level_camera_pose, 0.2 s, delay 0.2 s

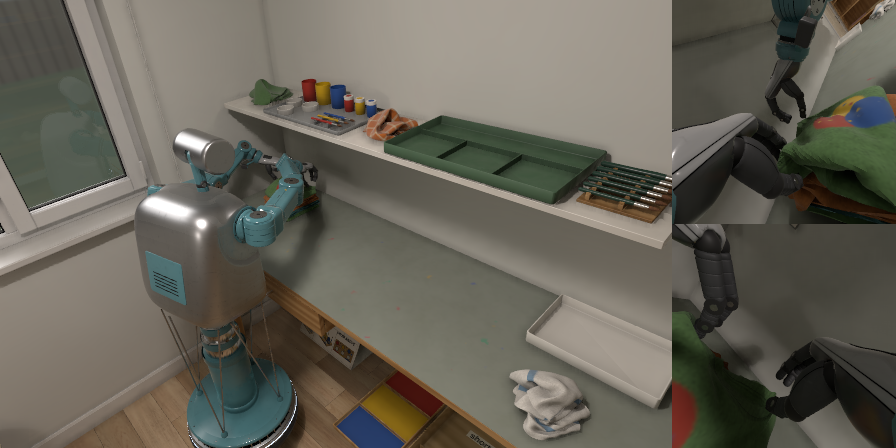R -205 939 1916, 16 96 22, 57 -27 78, 28, tips 15 25 125, 21 68 125, 4 69 125. L -342 935 1973, 34 94 -3, -94 34 8, 32, tips 15 -24 125, 21 -70 125, 4 -70 125. Base. Camera 1875, -5 52 85, 100 9 0
R449735729516596522557473578028t500500500i500500500m500500500 L415734743534594497406534508032t500500500i500500500m500500500 B500500500

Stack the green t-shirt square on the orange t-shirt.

R449728729517596524556471578036t500496500i500503500m500503500 L414726743534594499406534503040t500504500i500496500m500496500
